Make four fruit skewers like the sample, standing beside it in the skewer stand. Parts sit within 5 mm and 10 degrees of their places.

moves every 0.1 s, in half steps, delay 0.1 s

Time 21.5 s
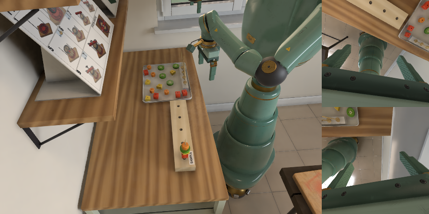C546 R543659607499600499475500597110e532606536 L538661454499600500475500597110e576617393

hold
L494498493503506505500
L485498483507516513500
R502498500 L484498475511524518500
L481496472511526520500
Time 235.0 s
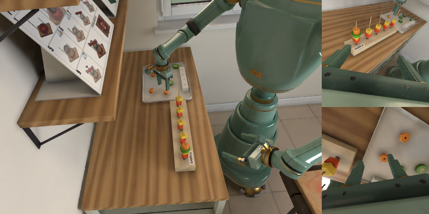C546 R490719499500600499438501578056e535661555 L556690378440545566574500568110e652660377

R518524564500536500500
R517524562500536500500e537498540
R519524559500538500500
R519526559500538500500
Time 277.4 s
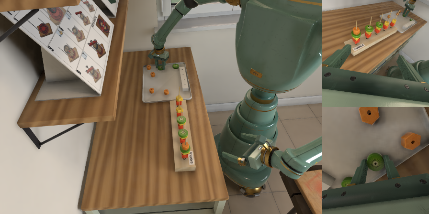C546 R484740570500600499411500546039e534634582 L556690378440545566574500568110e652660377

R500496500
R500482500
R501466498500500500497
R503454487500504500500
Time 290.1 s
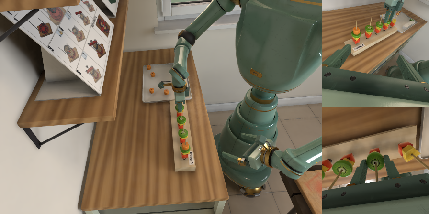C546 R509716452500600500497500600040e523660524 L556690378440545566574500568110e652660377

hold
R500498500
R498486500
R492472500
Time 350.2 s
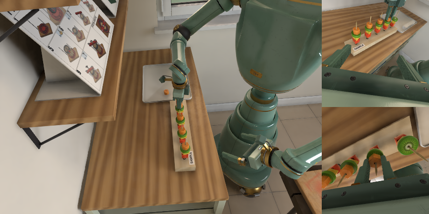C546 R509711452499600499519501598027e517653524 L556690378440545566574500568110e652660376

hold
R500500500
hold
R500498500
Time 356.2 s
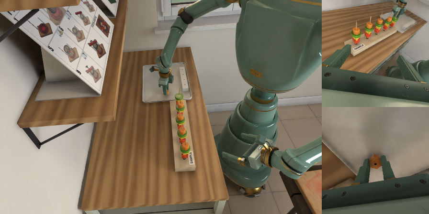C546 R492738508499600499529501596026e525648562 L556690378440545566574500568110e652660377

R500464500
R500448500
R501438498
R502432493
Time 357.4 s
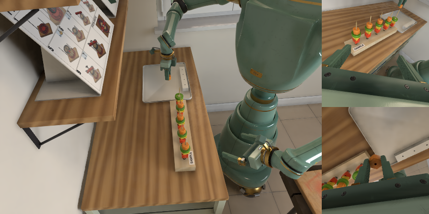C546 R497700496499600499524501597026e518633565 L556690378440545566574500568110e652660377

R530462429502494500500
R529480427
R527492434500496500500
R522498447
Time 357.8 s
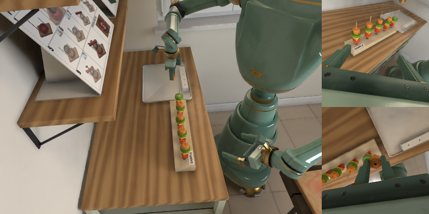C546 R503691482499600500521500598026e513636554 L556690378440545566574500568110e652660377

R519500460500498498500
R511500477
R504500493498498500500
hold
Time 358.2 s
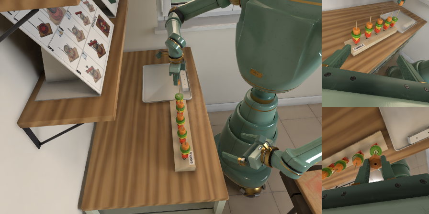C546 R507691473499600500519500598026e512640545 L556690378440545566574500568110e652660377

R500498502
hold
hold
R502500500
R506502501
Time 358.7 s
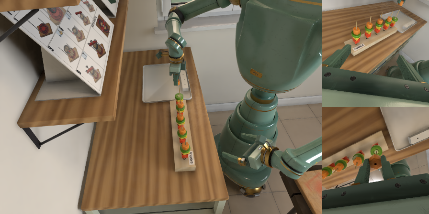C546 R507691473499600499518501598026e512640545 L556690378440545566574500568110e652660377

R512504499
R512504497
R512504497e503512495
R510508500
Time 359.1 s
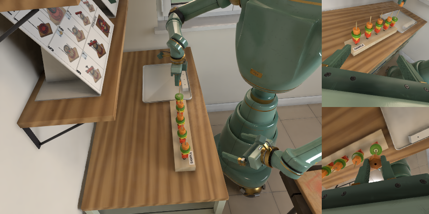C546 R508692472499600499518501598026e512640545 L556690378440545566574500568110e652660377

R508510500502502500500
R506508501
R504508499500500500500
R502510500
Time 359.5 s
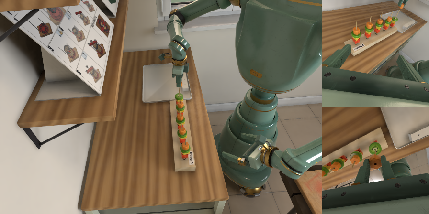C546 R510694472499600500519500598026e513642544 L556690378440545566574500568110e652661376

R500508500
R500508502
R500508500
R500506500
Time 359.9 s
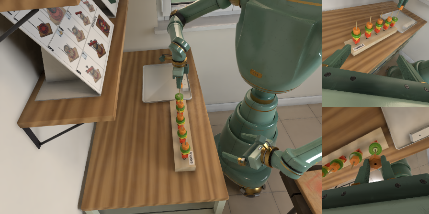C546 R510696472499600500519500598026e513643545 L556690378440545566574500568110e652661376

R500508500
R499510502
R499510502
R500510500
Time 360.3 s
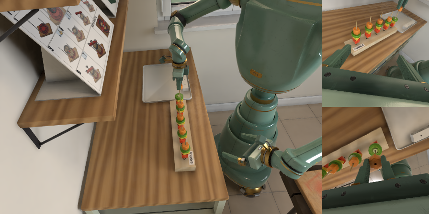C546 R510698472499600500519500598026e514644545 L556690378440545566574500568110e652661376

R500510500
R498512500
R498510500
R498510500
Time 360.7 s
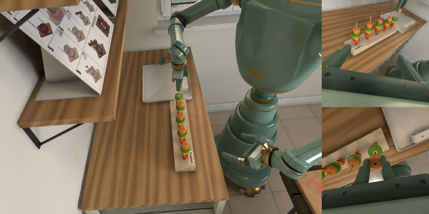C546 R510700472499600500519500598026e515645545 L556690378440545566574500568110e652661376

R497510503
R497510503
R499510502
R498510500
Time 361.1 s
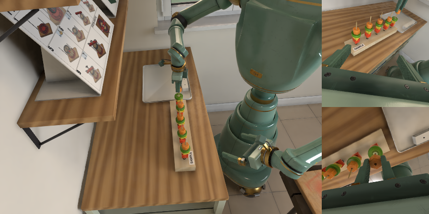C546 R509703473499600500519500598026e515646545 L556690378440545566574500568110e652661376

R498510500
R498510500
R500512500
R500510502
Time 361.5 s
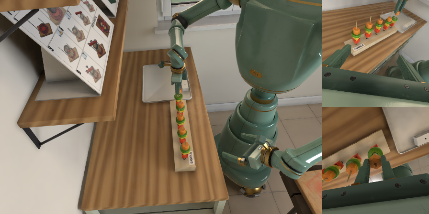C546 R508705473499600500519500598026e516647545 L556690378440545566574500568110e652661376

R500510502
R499510502
R500512500
R500512500
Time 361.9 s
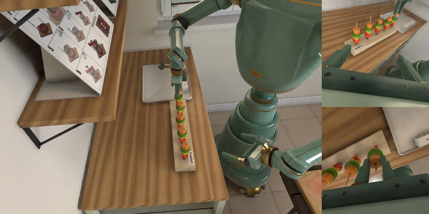C546 R508708473499600500519500598026e517648545 L556690378440545566574500568110e652661376

R500510500
R500508500
R500506500
R502504500
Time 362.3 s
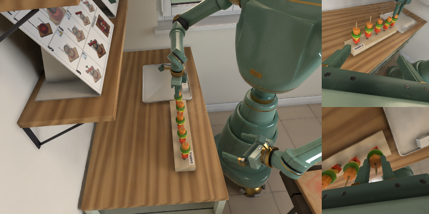C546 R508710473499600500519500598026e517649544 L556690378440545566574500568110e652661376

R502502500
R500504500
R500504502
R500498502
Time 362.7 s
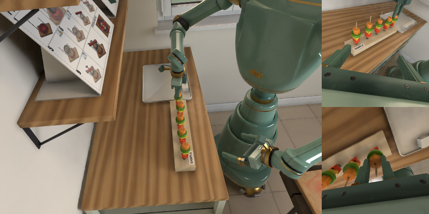C546 R508711472499600500519500598026e518650544 L556690378440545566574500568110e652661376

hold
hold
hold
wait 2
R500500500500500500514
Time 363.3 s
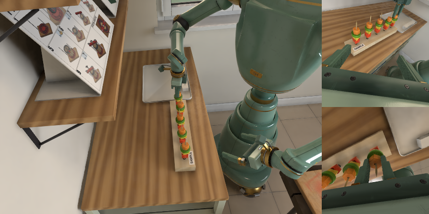C546 R508711473499600500519500598026e518650544 L556690378440545566574500568110e652661376

hold
hold
hold
R500496502
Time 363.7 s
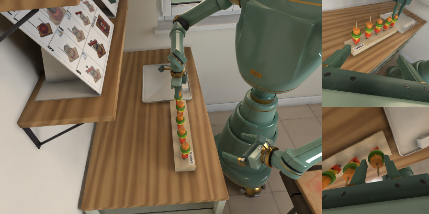C546 R508711473499600500519500598040e518650544 L556690378440545566574500568110e652661376

R499482502
R492466502
R481464505
R473468507
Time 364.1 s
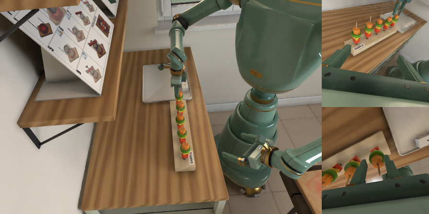C546 R507707473499600500519500598040e516648545 L556690378440545566574500568110e652661376

R469470510
R468470514
R469466526
R474460535500500500540
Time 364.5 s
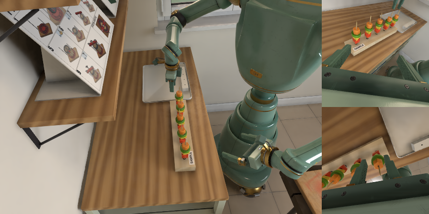C546 R501701475499600500519500598040e514643546 L556690378440545566574500568110e652661376

R478460545500500500540
R482466552500500500540
R486476569500500500529
R492488584
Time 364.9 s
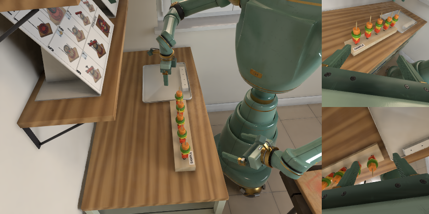C546 R496692484499600499519501598085e513636555 L556690378440545566574500568110e652661376

R496492592
R498492593
R499492587
R496490575
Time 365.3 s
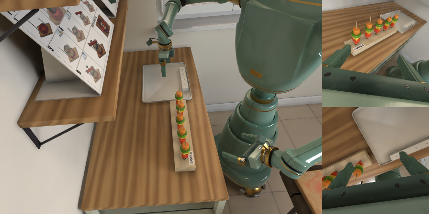C546 R494690503499600499519501598110e518623571 L556690378440545566574500568110e652661376

R497492546
R500498516
R500500502
hold
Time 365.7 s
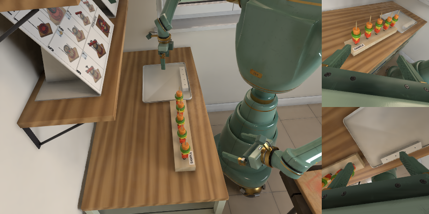C546 R494689514499600499519501598110e522613578 L556690378440545566574500568110e652661376

hold
hold
hold
hold
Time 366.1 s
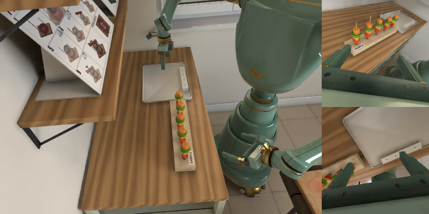C546 R494689514499600500519501598110e522613578 L556690378440545566574500568110e652661376

hold
hold
hold
hold
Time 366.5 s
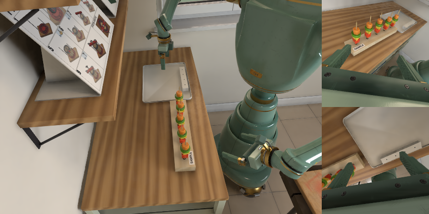C546 R494689514499600500519501598110e522613578 L556690378440545566574500568110e652661376

done
